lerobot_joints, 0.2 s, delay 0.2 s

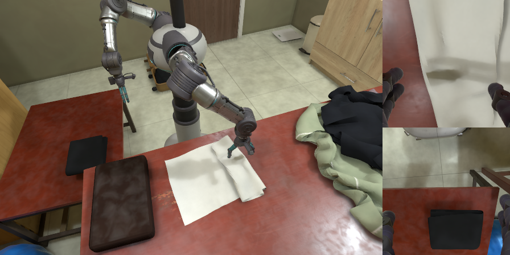R joints 129 -11 48 99 -45 -46 -15, 273 40 861, 0 0 -100, 0 100 0, 83, tips 0 -50 96, 8 49 97, -8 49 97. L joints 148 62 -104 107 73 -46 9, -90 473 803, 0 0 -100, 100 -9 0, 71, tips 0 41 96, 8 -41 97, -8 -41 97. Torso joints 259. Camera 167 888 1472, -14 -66 -74, -95 29 -8
{"right_j1.pos": 129.1, "right_j2.pos": -10.5, "right_j3.pos": 48.3, "right_j4.pos": 99.5, "right_j5.pos": -44.5, "right_j6.pos": -45.8, "right_j7.pos": -14.9, "right_grip.pos": 100, "right_thumb_x.pos": 0.0, "right_thumb_y.pos": -49.8, "right_thumb_z.pos": 96.1, "right_index_x.pos": 7.6, "right_index_y.pos": 49.0, "right_index_z.pos": 96.9, "right_middle_x.pos": -7.6, "right_middle_y.pos": 49.0, "right_middle_z.pos": 96.9, "left_j1.pos": 148.0, "left_j2.pos": 61.5, "left_j3.pos": -103.8, "left_j4.pos": 107.1, "left_j5.pos": 73.3, "left_j6.pos": -46.4, "left_j7.pos": 9.5, "left_grip.pos": 85, "left_thumb_x.pos": 0.0, "left_thumb_y.pos": 41.5, "left_thumb_z.pos": 95.7, "left_index_x.pos": 7.6, "left_index_y.pos": -40.7, "left_index_z.pos": 96.7, "left_middle_x.pos": -7.6, "left_middle_y.pos": -40.7, "left_middle_z.pos": 96.9, "t1.pos": 258.6}

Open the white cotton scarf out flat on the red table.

{"right_j1.pos": 129.1, "right_j2.pos": -10.5, "right_j3.pos": 48.3, "right_j4.pos": 99.5, "right_j5.pos": -44.5, "right_j6.pos": -45.8, "right_j7.pos": -14.9, "right_grip.pos": 100, "right_thumb_x.pos": 0.0, "right_thumb_y.pos": -49.8, "right_thumb_z.pos": 96.1, "right_index_x.pos": 7.6, "right_index_y.pos": 49.0, "right_index_z.pos": 96.9, "right_middle_x.pos": -7.6, "right_middle_y.pos": 49.0, "right_middle_z.pos": 96.9, "left_j1.pos": 149.1, "left_j2.pos": 58.3, "left_j3.pos": -100.9, "left_j4.pos": 108.9, "left_j5.pos": 70.8, "left_j6.pos": -42.9, "left_j7.pos": -4.7, "left_grip.pos": 100, "left_thumb_x.pos": 0.0, "left_thumb_y.pos": 50.5, "left_thumb_z.pos": 95.7, "left_index_x.pos": 7.6, "left_index_y.pos": -49.3, "left_index_z.pos": 96.6, "left_middle_x.pos": -7.6, "left_middle_y.pos": -49.7, "left_middle_z.pos": 96.9, "t1.pos": 258.5}
